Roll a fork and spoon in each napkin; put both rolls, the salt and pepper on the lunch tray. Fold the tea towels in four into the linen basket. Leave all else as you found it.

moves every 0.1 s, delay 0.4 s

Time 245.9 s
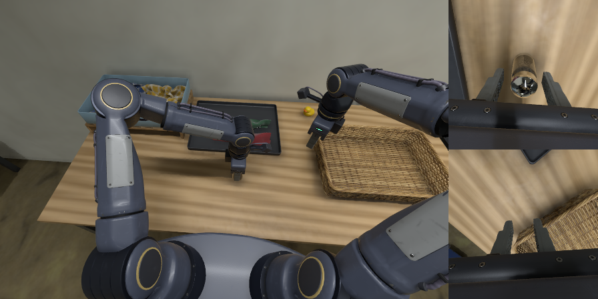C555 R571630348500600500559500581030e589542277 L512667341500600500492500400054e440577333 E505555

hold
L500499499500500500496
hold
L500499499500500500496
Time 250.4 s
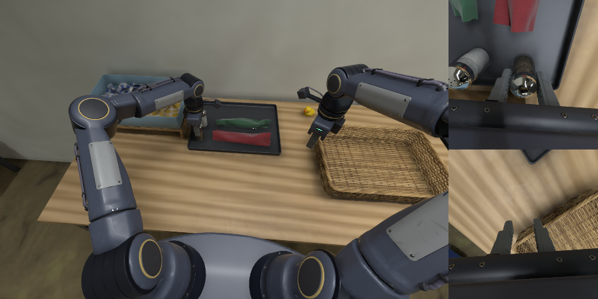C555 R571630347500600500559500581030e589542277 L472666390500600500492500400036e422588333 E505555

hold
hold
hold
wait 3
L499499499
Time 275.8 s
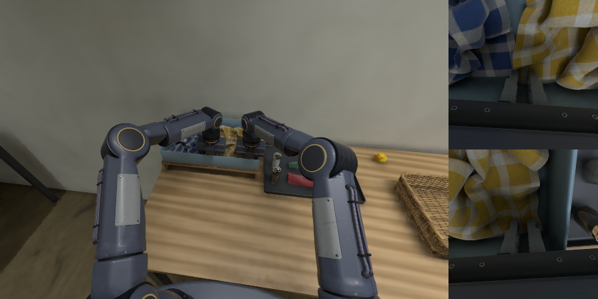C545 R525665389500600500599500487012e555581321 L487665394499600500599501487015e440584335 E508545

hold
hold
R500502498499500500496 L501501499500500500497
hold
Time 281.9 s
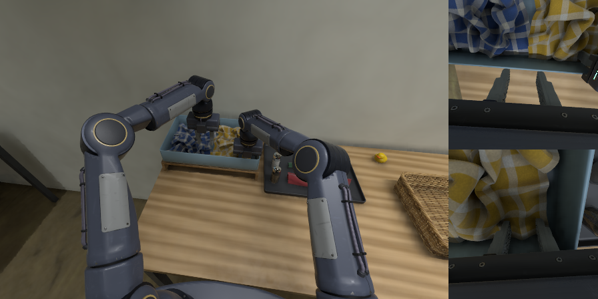C545 R523664390500600500599500487036e552582321 L482635393500600500599500487040e438571328 E508545

R499501498500500500490
R499501498500500500490
R498501498500500500492
R498501499500500500494
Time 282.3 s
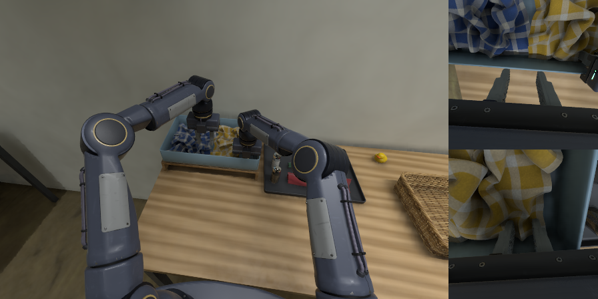C545 R522664390500600500599500487026e552583321 L482635393500600500599500487040e438571328 E508545

R498500499
hold
hold
hold
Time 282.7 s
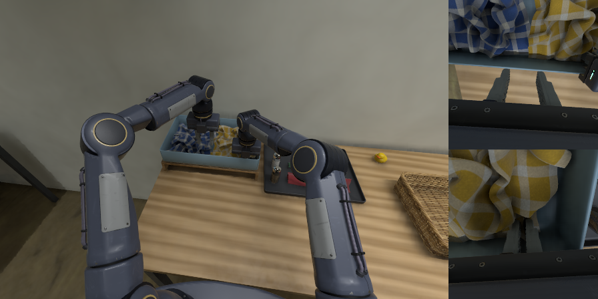C545 R521664390500600500599500487003e551583321 L482635393500600500599500487040e438571328 E508545

R501493499
R503486499
R503481500
R503481500
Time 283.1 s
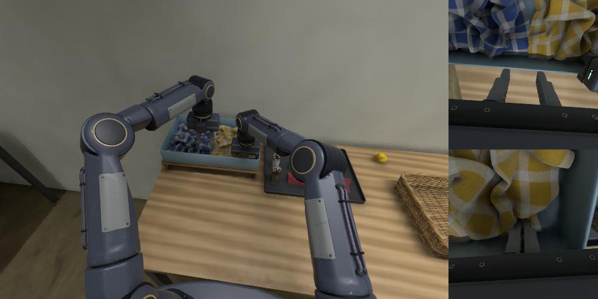C545 R521664391500600500599500487003e551583321 L482635393500600500599500487040e438571328 E508545

R503481500
R504481500
R505482499
R507483498
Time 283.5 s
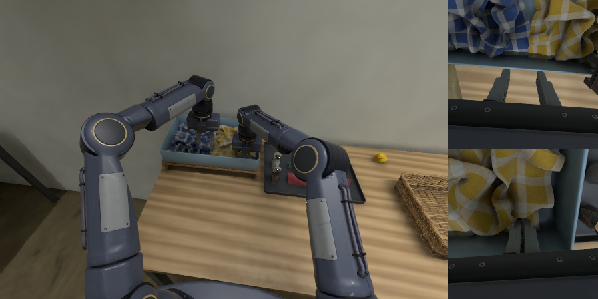C545 R522659391500600500599500487003e551581320 L482635393500600500599500487040e438571327 E508545

R508484498
R508484498
R508484498
R509484498
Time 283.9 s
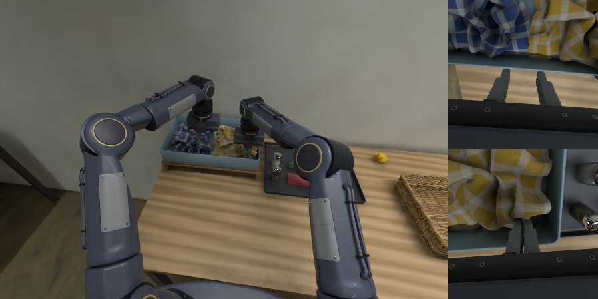C545 R524650391500600500599500487003e552578319 L482635393500600500599500487040e438571327 E508545

R513488497
R516492496
R518494495e515496498
R517495496
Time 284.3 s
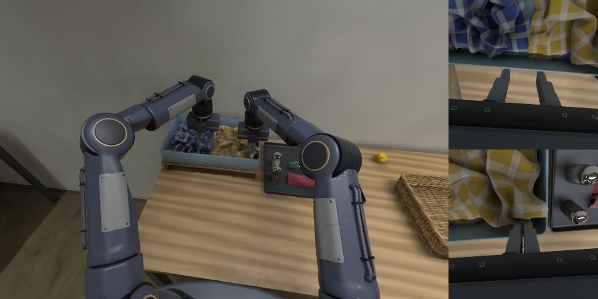C545 R527644391500600500599500487003e553575318 L482635393500600500599500487040e438571327 E508545

R511496497
hold
hold
hold
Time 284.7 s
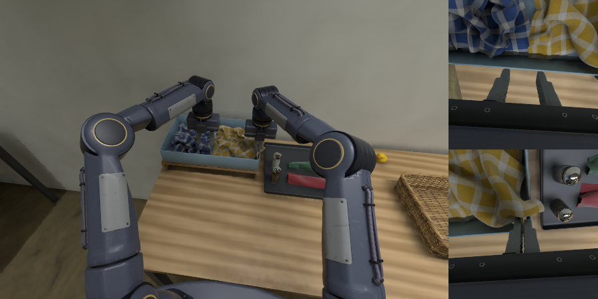C545 R533642390500600500599500487003e558573316 L482636393500600500599500487040e438572327 E508545

hold
R497490499502500500500 L496496491503503500500
R494480499504500500500 L490492483505505500500
R492474498505500499500 L487489479506506500500e476483480
R492476498505500499500 L487490480506506499500
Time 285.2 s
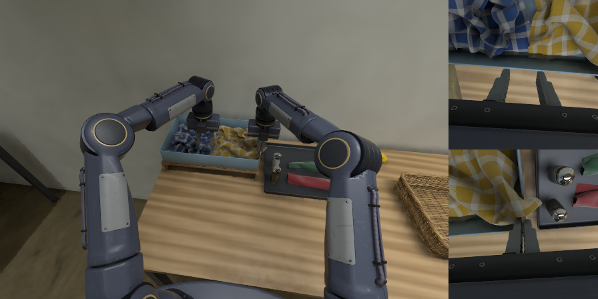C545 R535641390500600500599500487003e560572315 L482636393500600500599500487040e437571328 E508545

R493477499505500499500 L488492481505506499500
R494476499504500499500 L488491480505506500500
R494475500504500500500 L489490480506506500500
R493477499505500500500 L489490481506505499500
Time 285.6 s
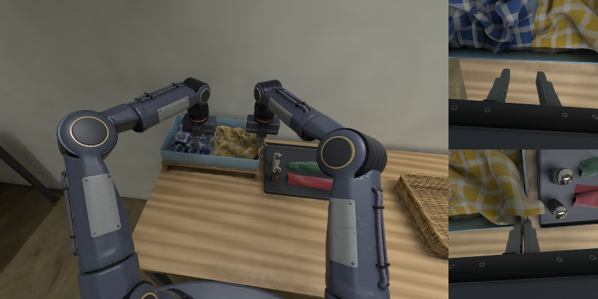C545 R533633390501600505599500487003e559567312 L478633387500600507598501480040e428564319 E508545

R492478494505500499500 L490494481506505498500
R490478489505500499500 L491497480507506497500
R489477487505500499500 L491498479507506496500
R489478487505500499500 L491498478507506496500
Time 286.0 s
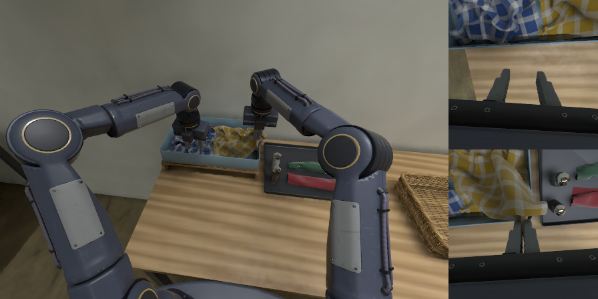C545 R529623390502599512599500487003e557563309 L472629379502599516596503471040e421556308 E508545

R489479488504500500500 L491498479507506496500
R489479489504500500500 L491498479507505496500
R489477488505500499500 L491498479507505496500
R489477487505500499500 L492498478508506496500
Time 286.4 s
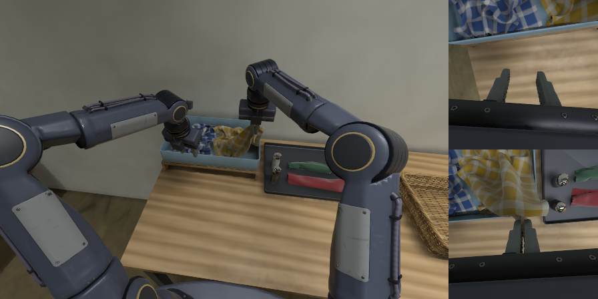C545 R526615387503598518599499487003e557557304 L469628372508597525594502465040e416551298 E508545

R490478487505500499500 L491498478508506496500
R490479487504500500500 L492499478507506496505
R492484483503500500500 L496502480506507495500
R494489480502500500500 L500504482506507495504
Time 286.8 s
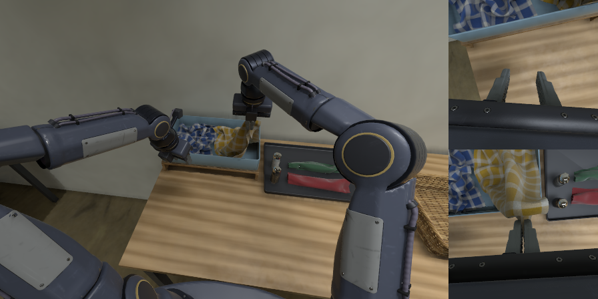C545 R520605382505596526599499487003e555550297 L464628362517592535590500456040e415544278 E508545

R495492477502500499500 L502505483507507495500
R494492476502500499500 L503505483507507495500
R495492477502500500500 L502505484506507496500
R494492476502500500500 L501505483506507496503
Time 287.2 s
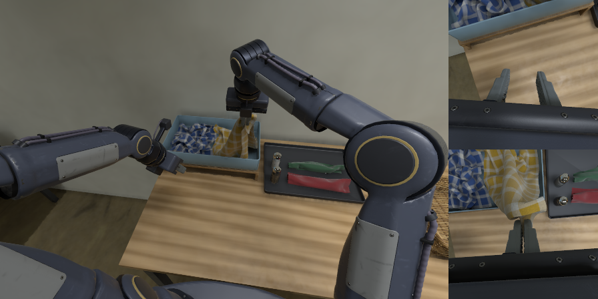C545 R516597376505595531599499487003e556546291 L462628354526587542585499448041e422538265 E508545

R495492476502500500500 L502505483507508495500
R494492476 L502504483507508495506
R494492477501500500500 L502504483507507495500
R495493478502500500500 L502504485506507495500
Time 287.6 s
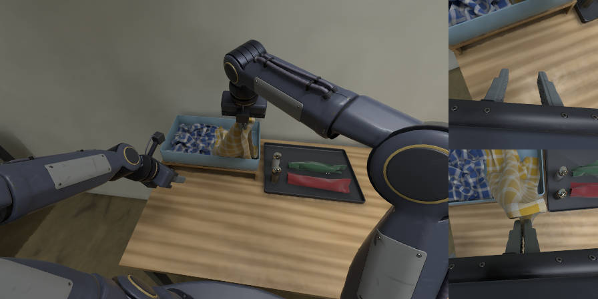C545 R513594366506594534599499487003e558541283 L462631347536580547580499440044e430535258 E508545

R498495486 L502502490
hold
R500499499 L501500499501500500500
hold
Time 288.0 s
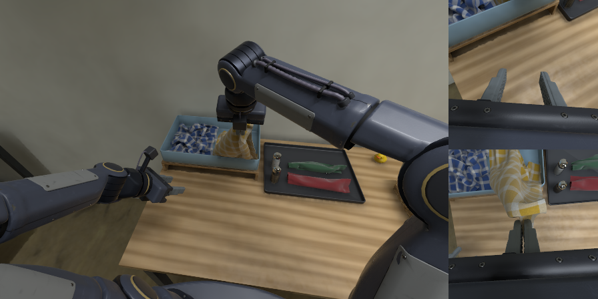C545 R511592358506593536599499487003e559539278 L463633341546574550574500433050e431534256 E508545

hold
hold
hold
hold
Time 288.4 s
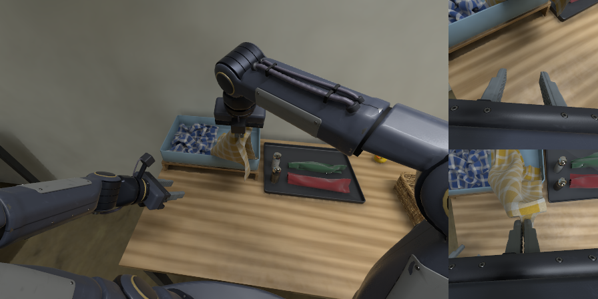C545 R510591355506593537599499486003e560538275 L463634339550570551571500430050e431534256 E508545

hold
hold
hold
hold
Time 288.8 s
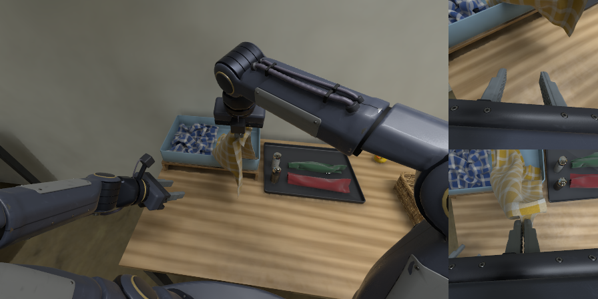C545 R510590355506593537599499486003e560538275 L463634339550570551571500430050e431534256 E508545

hold
hold
hold
hold
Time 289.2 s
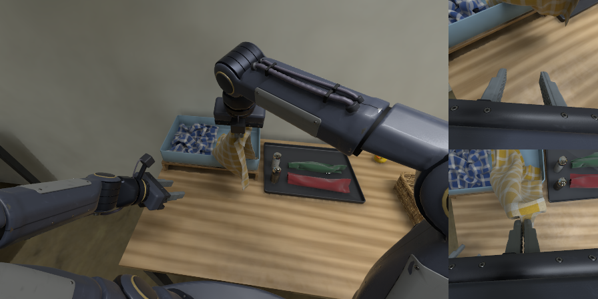C545 R510590355506593537599499486003e560538275 L463634339550570551571500430050e431534256 E508545

hold
hold
hold
hold
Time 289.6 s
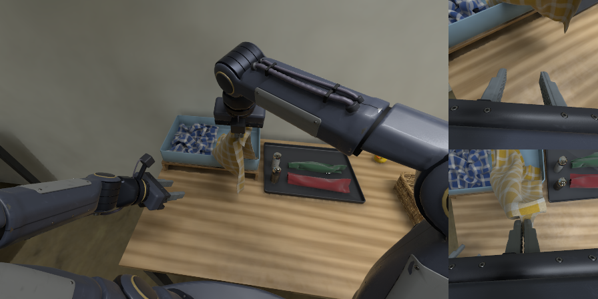C545 R510590355506593537599499486003e560538275 L463634339550570551571500430050e431534256 E508545

hold
hold
hold
hold
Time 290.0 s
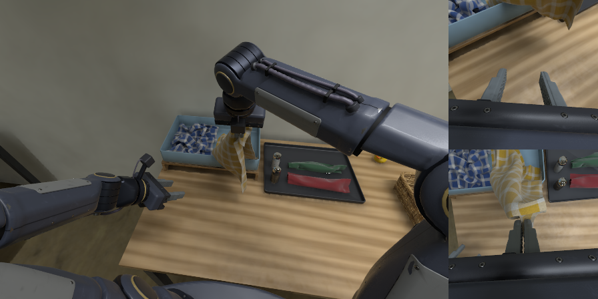C545 R510590355506593537599499486003e560538275 L463634339550570551571500430050e431534256 E508545

hold
hold
hold
hold
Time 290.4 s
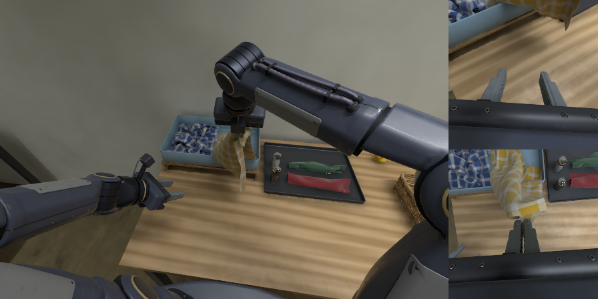C545 R510590355506593537599499486003e560538275 L463634339550570551571500430050e431534256 E508545

hold
hold
hold
hold
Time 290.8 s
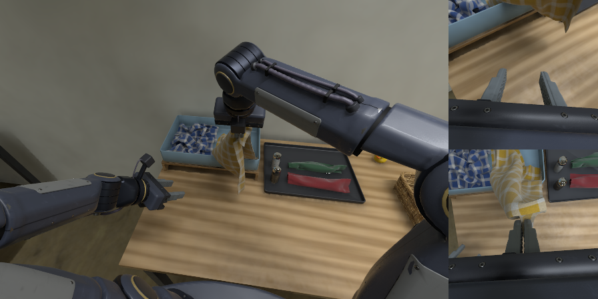C545 R510590355506593537599499486003e560538275 L463634339550570551571500430050e431534256 E508545

hold
hold
hold
hold
